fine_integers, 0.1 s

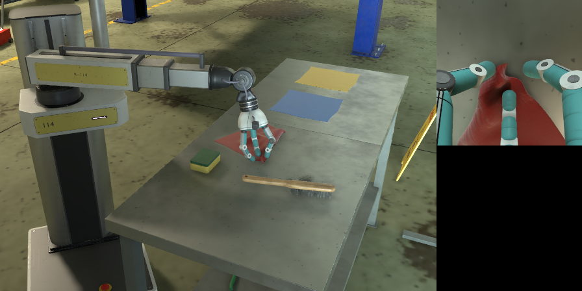R 425 581 29, 30 12 -95, -65 -70 -29, 37, tips 0 -26 147, 23 13 147, -23 13 147. Camera 1637 34 792, -83 28 -48, 32 95 0
42496,58128,2949,-26828,10850,-3454,3663,0,-2640,14661,2286,1314,14701,-2270,1302,14681

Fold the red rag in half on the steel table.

42501,58153,5118,-26825,10849,-3458,3686,0,-2610,14680,2303,1312,14696,-2279,1312,14676
